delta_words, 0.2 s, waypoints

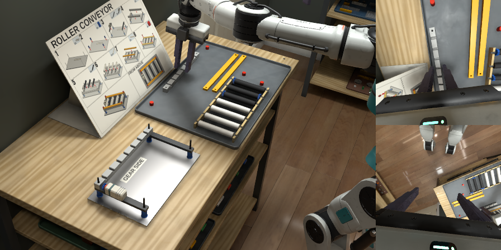R 446 629 1385, 0 100 0, -86 0 -51, 128. L 20 877 1346, -8 100 4, 90 9 -43, 28. Base. Camera 1732, 3 64 76, 100 -4 0

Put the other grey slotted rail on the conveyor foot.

R right 0 L left 1 down 7 away 1 tipaway 0 close 28 B500500500
